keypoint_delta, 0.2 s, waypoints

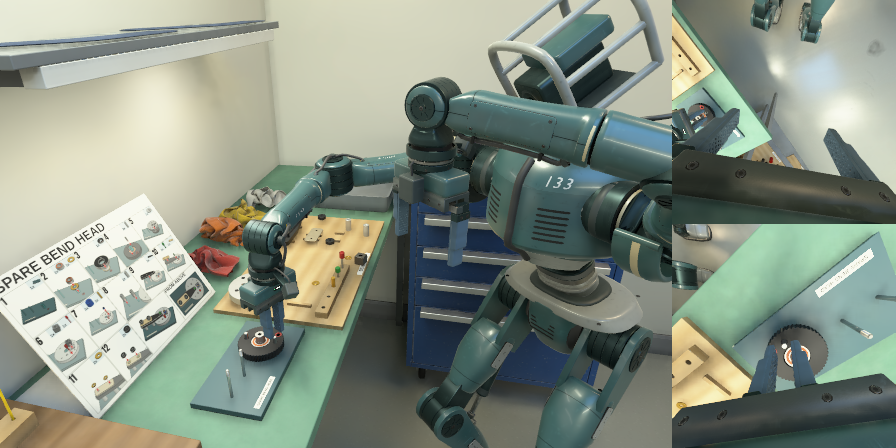R -151 596 768, 0 100 -1, -63 -1 -78, 19. L 126 335 632, 0 100 0, 53 0 -85, 110. Base. Camera 662, -2 43 90, 100 4 0

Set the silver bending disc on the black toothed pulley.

R493458514526500532474500471 L500500500 B499500500
